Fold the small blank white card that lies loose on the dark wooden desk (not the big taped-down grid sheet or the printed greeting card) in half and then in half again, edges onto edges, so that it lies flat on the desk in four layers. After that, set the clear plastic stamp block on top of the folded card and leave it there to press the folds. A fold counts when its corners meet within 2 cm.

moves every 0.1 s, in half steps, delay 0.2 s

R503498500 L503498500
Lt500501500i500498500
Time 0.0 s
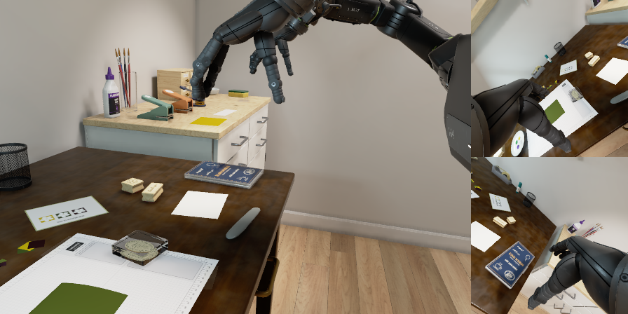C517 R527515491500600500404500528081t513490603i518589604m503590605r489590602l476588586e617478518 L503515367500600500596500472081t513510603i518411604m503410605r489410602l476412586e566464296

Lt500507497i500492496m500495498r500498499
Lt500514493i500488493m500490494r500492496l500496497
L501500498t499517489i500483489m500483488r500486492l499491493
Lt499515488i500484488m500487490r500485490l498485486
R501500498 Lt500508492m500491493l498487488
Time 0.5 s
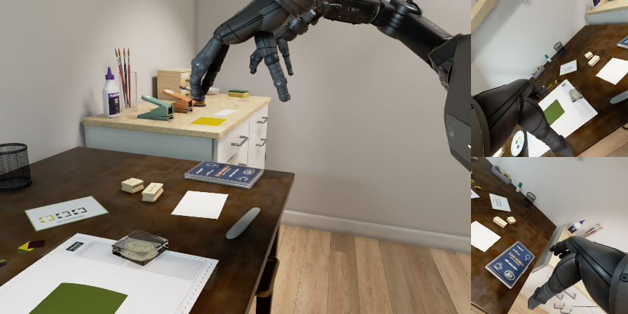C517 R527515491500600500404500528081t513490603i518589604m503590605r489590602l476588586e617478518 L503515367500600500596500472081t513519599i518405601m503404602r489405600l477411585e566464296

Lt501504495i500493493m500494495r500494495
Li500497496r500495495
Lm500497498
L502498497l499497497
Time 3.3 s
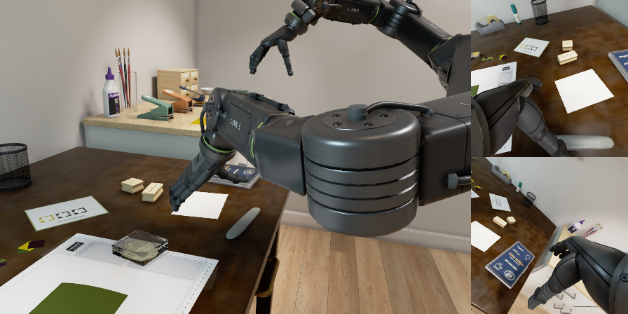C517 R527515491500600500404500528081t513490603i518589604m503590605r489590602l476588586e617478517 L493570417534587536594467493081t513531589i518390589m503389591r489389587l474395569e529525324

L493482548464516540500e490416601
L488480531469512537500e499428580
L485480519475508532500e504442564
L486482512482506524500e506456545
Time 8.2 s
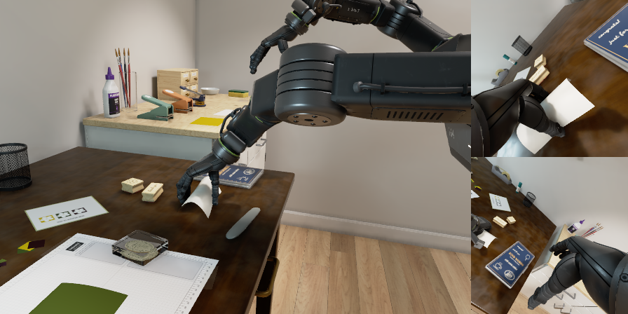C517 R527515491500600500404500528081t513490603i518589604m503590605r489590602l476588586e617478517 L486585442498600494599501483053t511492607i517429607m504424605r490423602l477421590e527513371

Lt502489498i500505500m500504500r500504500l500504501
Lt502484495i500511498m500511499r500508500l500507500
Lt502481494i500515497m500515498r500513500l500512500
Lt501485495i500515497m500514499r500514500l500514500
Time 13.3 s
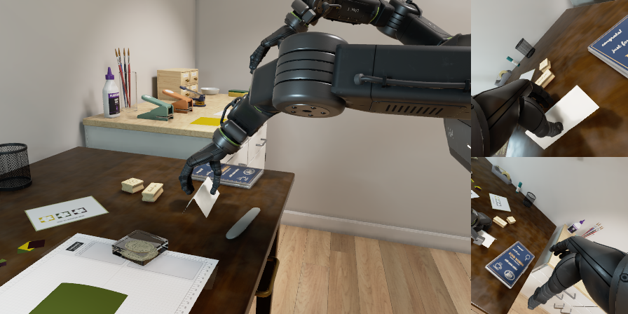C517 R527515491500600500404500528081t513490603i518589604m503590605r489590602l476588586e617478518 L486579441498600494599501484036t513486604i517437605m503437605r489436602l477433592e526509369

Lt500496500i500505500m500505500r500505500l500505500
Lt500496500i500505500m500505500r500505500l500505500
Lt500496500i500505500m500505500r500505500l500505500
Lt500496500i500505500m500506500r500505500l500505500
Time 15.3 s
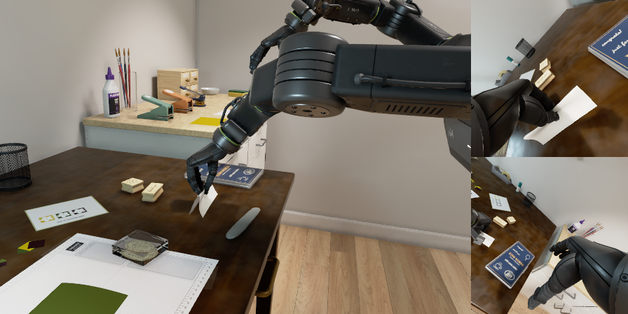C517 R527515491500600500404500528081t513490603i518589604m503590605r489590602l476588586e617478518 L486579441498600494599501484000t513469605i519458605m505460606r489462602l476460592e526509369

hold
hold
L502496497505500514500
L504492495508502526500
L504490495510504536500e497490490
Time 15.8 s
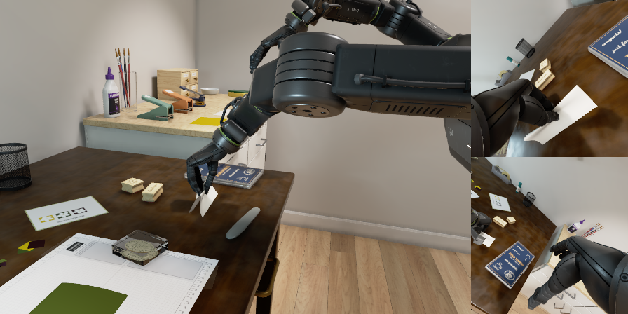C517 R527515491500600500404500528081t513490603i518589604m503590605r489590602l476588586e617478518 L486579441498600494599501484000t513469605i517459605m506461606r489462602l477460592e526509369

L504488495511504539500e499488492
L502488494511504539500
L502490491511504539500
L499494489511504539500
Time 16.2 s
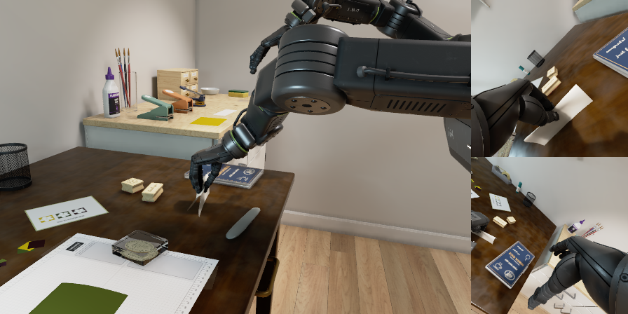C517 R527515491500600500404500528081t513490603i518589604m503590605r489590602l476588586e617478518 L485577441477597500596522482000t513469605i517459605m506461606r489462602l477460592e526507368

L497500488512504537500
L497504488512504537500
L500508490510504536500
L512510491508502526500e501538496
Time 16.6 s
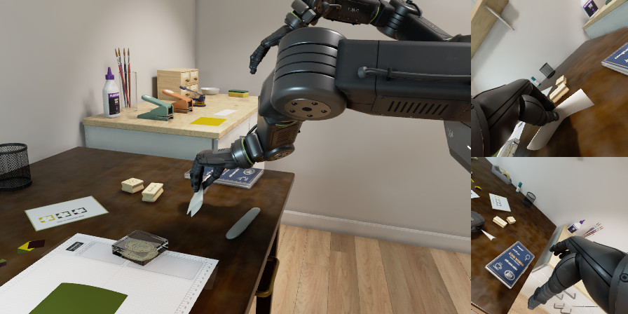C517 R527515491500600500404500528081t513490603i518589604m503590605r489590602l476588586e617478517 L484576439456589507588545483000t513469605i517459605m506461606r489462602l477460592e526509366

L523516493e501536493
L532518492e502522501
L536522493e507484531
L536520493e510458549
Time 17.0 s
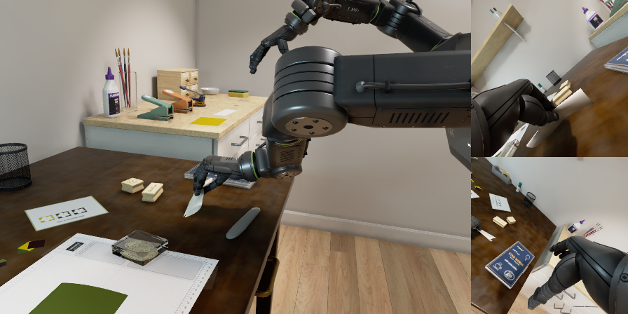C517 R527515491500600500404500528081t513490603i518589604m503590605r489590602l476588586e617477518 L486578438444582511580557484000t513469605i517459605m506461606r489462602l477460592e525514365

L532518492t502475489e516452555
L519512492t501483493i500506497m497501497r500495501l499495501e512466537
Lt500499498i501492501m497490500r499488501l498488501
L504500495t499511499i501483501m498483499r499478501l499481501
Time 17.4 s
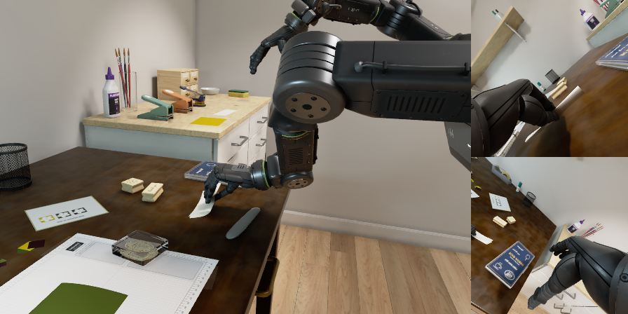C517 R527515491500600500404500528081t513490603i518589604m503590605r489590602l476588586e617478518 L491582437444582512580558484000t513469605i517459605m506461606r489462602l476460592e527510371

Lt500513499i501481501m499484500r500486500l501482500
Lt500513499i500482498m500488499r501492499l502490499
Lt500506500i500492499m500494500r501496499l502496499
Lt500501500i500499499l501499499
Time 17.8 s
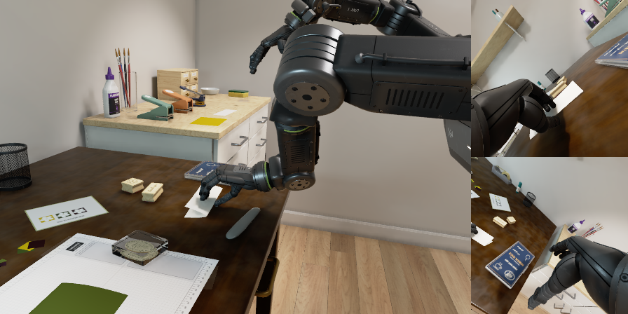C517 R527515491500600500404500528081t513490603i518589604m503590605r489590602l476588586e617478517 L492582437444582512580557484021t513478604i518444606m504444605r489443603l476441593e528507374

Li500502500
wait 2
L501498498500500497500
L510494497497504485500e491500473
L516488495492508471500e485498451
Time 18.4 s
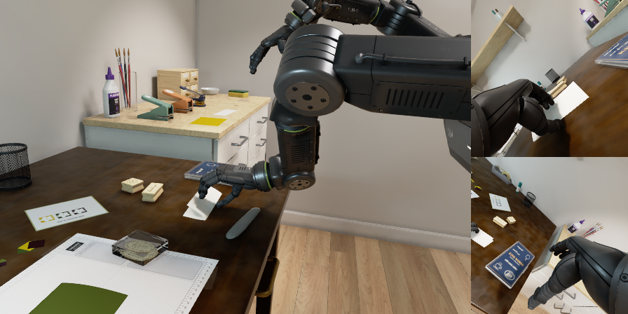C517 R527515491500600500404500528081t513490603i518589604m503590605r489590602l476588586e617478517 L492582437444582511580557484028t513481604i518441605m504440605r489440603l477439592e528507374

L522480492489510461500e483490437
L522472492489512459500
L519462495489512456500e492464451
L512458497489512456500e494472452
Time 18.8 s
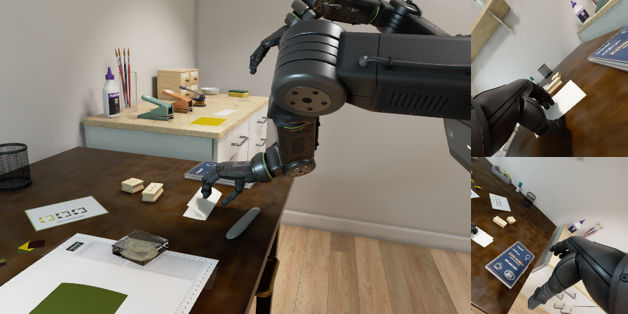C517 R527515491500600500404500528081t513490603i518589604m503590605r489590602l476588586e617478518 L495580436459591509588542478028t513481604i518441605m504440605r489440603l477439592e526507367

L507460498489512456500e496476459
L501464498490514457500t500503500i500497500m500497500r500497500l500496500e498482470
L496472499493524469500t500509500i500491500m500491500r500491500l500493500e500480474
L488482499495534484500t500514500i500486500m500486500r500487500l500488500e499486472
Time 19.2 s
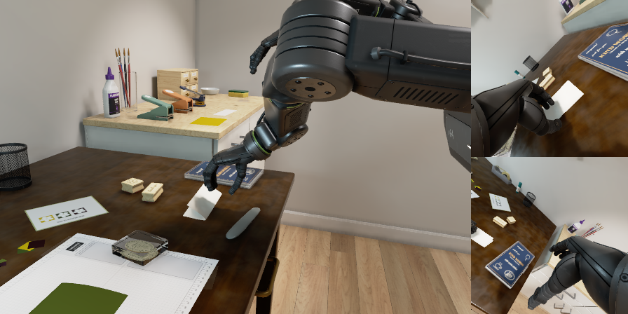C517 R527515491500600500404500528081t513490603i518589604m503590605r489590602l476588586e617478518 L498574436485599504594515469028t513481604i518441605m504440605r489440603l477439592e525501359

L485490496496542495500t500517500i500483500m500483500r500485500l500487499
L481494495498546499500t500518500i500482500m500482500r500484499l500487497
L481494495500546500500t500518498i500483498m500482499r500484499l500485493
L478494496500546500500t500518495i500483495m500482496r500483496l500486492
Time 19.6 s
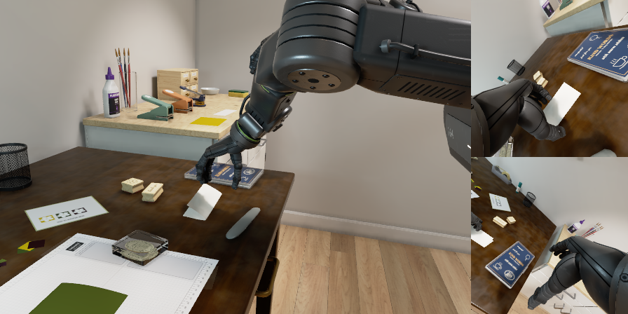C517 R527515491500600500404500528081t513490603i518589604m503590605r489590602l476588586e617478518 L496571436496600501587504450060t513496604i518424606m504424606r489425603l477424591e524498354

L478494496498546499500t500517492i500483491m500482492r500484494l500485490
L478494496498548499500t498517490i500483489m500482489r500481490l498485488
L475492496500548500500t498512492i500488491l497486487
L475490496500548500500t500507495r500490494
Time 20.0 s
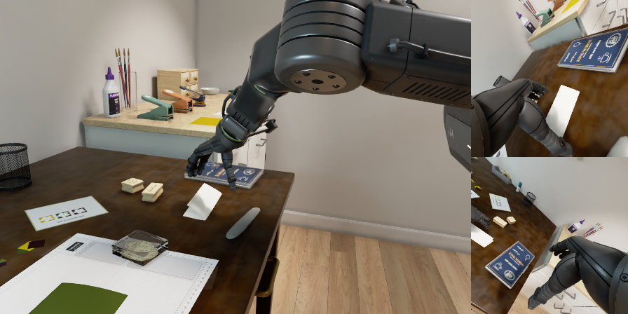C517 R527515491500600500404500528081t513490603i518589604m503590605r489590602l476588586e617478518 L492571435497600501569503428081t513518599i518403599m504402600r489404598l477408583e524498350

L474490495500546500500t501504497i500497498m500498498
L475492496500546500500
L475492496500548500500t501501499
L477494497498548499500
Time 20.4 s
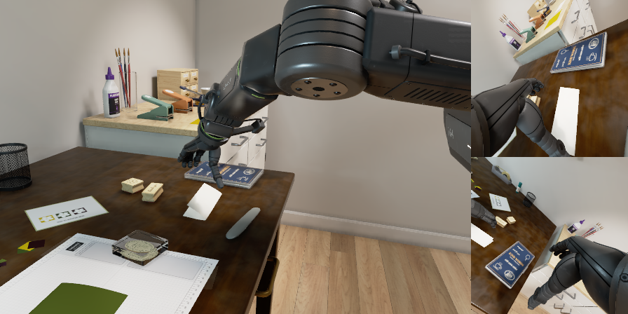C517 R527515491500600500404500528081t513490603i518589604m503590605r489590602l476588586e617478518 L488569435498600502546502411081t512528592i518393592m503392594r489392591l475399575e524500348

L478494496498548499500
L480494497500548500500
L480494497500548500500
L482494497499548502500
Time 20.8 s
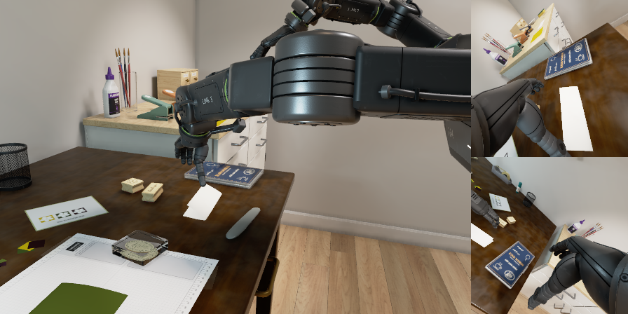C517 R527515491500600500404500528081t513490603i518589604m503590605r489590602l476588586e617478518 L483568435500600501519501402081t513529592i518393592m503392593r489392591l475398574e523509348

L484494498497548500500
L487494497497544500500
L491496498500530500500
hold
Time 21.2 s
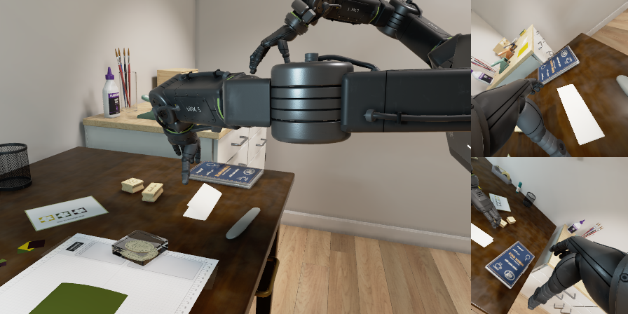C517 R527515491500600500404500528081t513490603i518589604m503590605r489590602l476588586e617478518 L480567435500600500490500401081t513529592i518393592m503392593r489392591l475398574e524515355

hold
hold
hold
L520510503500502503500
L539524508501504506500e496504472
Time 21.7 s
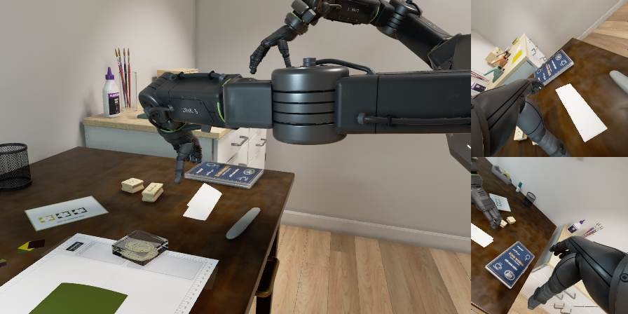C517 R527515491500600500404500528081t513490603i518589604m503590605r489590602l476588586e617478518 L479567435500600500480500402081t513529592i518393592m503392593r489392591l475398574e525516361

L551542509502504507500e496510466
L554554509504504505500
L542560507504504505500
L528560504
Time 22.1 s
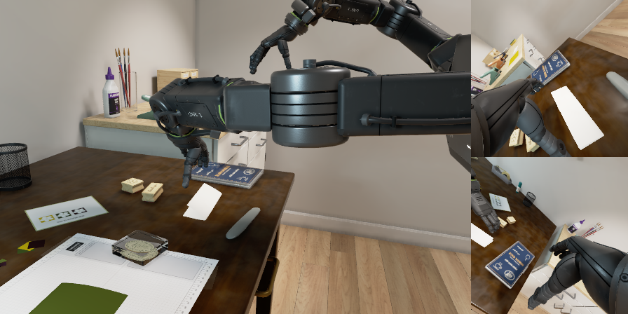C517 R527515491500600500404500528081t513490603i518589604m503590605r489590602l476588586e617478518 L483571436497600500479500402081t513529592i518393592m503392593r489392591l475398574e524517357

L514550501502502504500
L507538498
L504530498
L501528498
